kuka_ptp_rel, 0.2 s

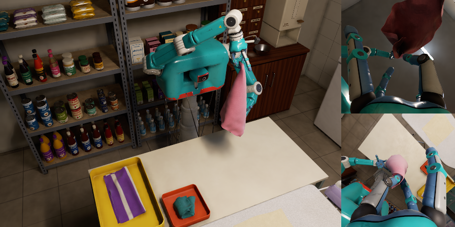R joints 135 12 -73 20 111 -106 137, 482 34 623, 25 18 -95, -2 -98 -19, 0, tips 0 1 123, 76 0 122, 0 10 127, -83 0 119. L joints 20 30 -57 92 38 66 -47, 408 103 250, 41 -44 80, 89 -2 -46, 32, tips 0 23 123, 93 0 112, 0 -22 123, -93 0 112. Torso joints 525. Base. Camera 1444 -677 1307, -72 26 -64, 36 93 -2

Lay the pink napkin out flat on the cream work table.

R: PTP_REL {A1 0.04, A2 -0.10, A3 -0.01, A4 -0.17, A5 -0.01, A6 -0.02, A7 -0.07}
L: PTP_REL {A1 0.88, A2 -4.99, A3 -0.37, A4 -2.91, A5 1.23, A6 3.05, A7 3.14}
L: GRIP(31.7)
